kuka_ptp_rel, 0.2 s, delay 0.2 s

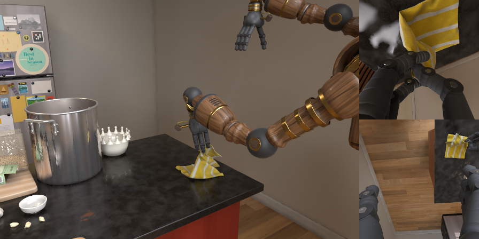R joints 111 -21 6 8 -116 -67, 666 15 1461, 0 0 -100, 0 100 0, 126, tips 0 -75 145, 23 74 147, 0 74 147, -23 74 147. L joints 41 14 71 26 -113 149, 648 303 1054, 0 -23 -97, 85 -51 12, 0, tips 0 -1 141, 23 6 142, 0 -15 150, -23 6 142. Torso joints 908. Camera -248 1031 1514, 79 -54 -28, -56 -83 0

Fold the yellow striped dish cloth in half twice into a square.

R: PTP_REL {A1 0.76, A2 0.05, A3 -1.42, A4 0.23, A5 0.72, A6 -0.14}
L: PTP_REL {A1 -1.31, A2 -0.73, A3 2.57, A4 -0.85, A5 0.03, A6 5.23}
